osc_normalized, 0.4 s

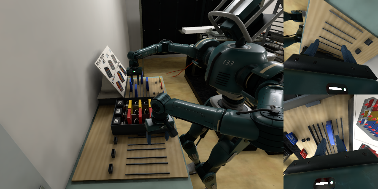R 492 -370 139, 0 0 -100, 98 -22 0, 31. L 497 187 148, 3 -6 -100, 100 4 3, 72. Base. Camera 640 605 678, -16 -82 -55, -97 22 -5

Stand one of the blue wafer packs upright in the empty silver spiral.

[-0.002, 0.004, -0.253, 0.000, 0.000, 0.000, 0.44, 0.000, 0.000, 0.000, 0.000, 0.000, 0.000, -0.31, 0.000, 0.000, 0.000]
